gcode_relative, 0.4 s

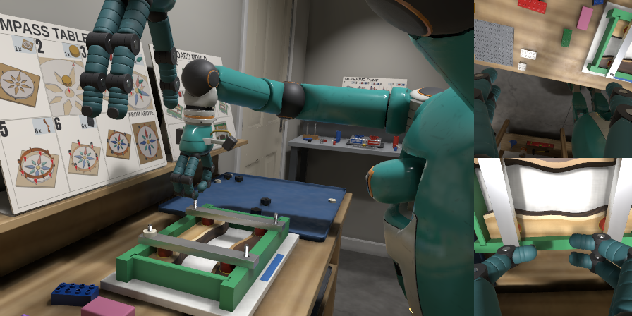R 525 -24 990, 1 0 -100, 16 99 0, 34, tips 0 -26 130, 12 25 130, -12 25 130. L 470 337 1200, 0 0 -100, 0 -100 0, 126, tips 0 75 145, 12 -74 147, -12 -74 147. Base. Camera 298 702 1218, 19 -96 -19, -98 -20 5

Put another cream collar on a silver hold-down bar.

T1 G91 G1 X-44.6 Y-74.3 Z-1.1 A0.0 B0.0 C0.0 S34.5
